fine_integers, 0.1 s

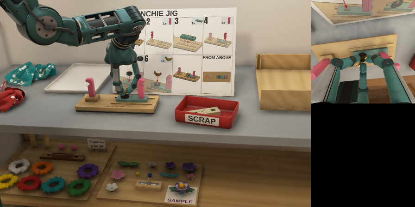R 459 -195 64, 0 0 -100, -53 -85 0, 14, tips 0 -18 153, 13 7 152, -12 7 152. Camera -575 -635 541, 86 28 -43, 28 -96 -6
45881,-19512,6419,30168,-8717,-42,1375,0,-1751,15320,1264,730,15208,-1162,671,15174

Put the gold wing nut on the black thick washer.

45853,-19464,6371,30175,-8717,-66,2689,0,-2651,15220,2164,1230,15208,-2062,1171,15174
